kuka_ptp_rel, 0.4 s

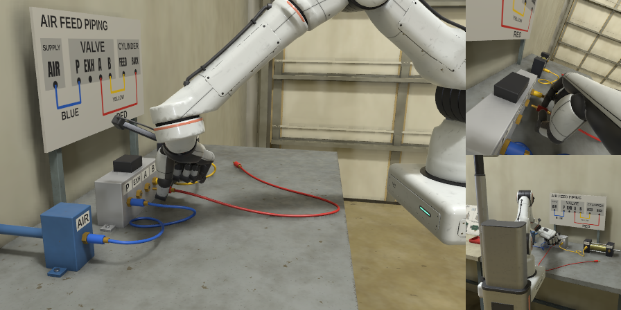R joints -13 47 84 -79 85 127, 715 -56 890, 25 -26 -93, -26 -95 20, 0, tips 25 53 154, 27 81 156, 9 64 89, -14 61 79, -31 60 72. Torso joints 543. Camera 588 891 1232, -3 -97 -26, -100 2 1

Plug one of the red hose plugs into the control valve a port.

PTP_REL {A1 0.02, A2 0.15, A3 -0.26, A4 -0.01, A5 0.07, A6 -0.13}
